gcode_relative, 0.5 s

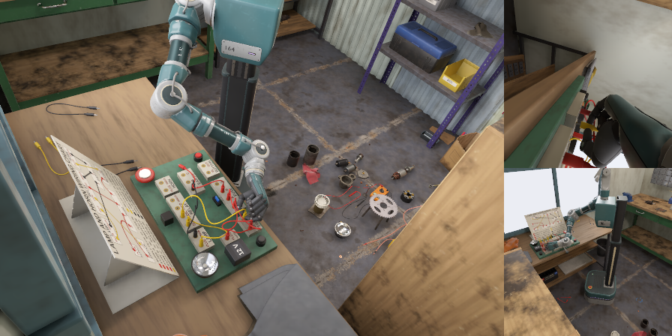R 562 156 844, 81 -43 -39, 50 86 8, 0, tips 17 36 106, 19 56 107, 6 45 63, -10 43 56, -22 42 51. Base. Camera 1211 182 1791, -67 -3 -74, -19 97 14

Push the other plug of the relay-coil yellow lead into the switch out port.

G91 G1 X0.1 Y0.1 Z-2.4
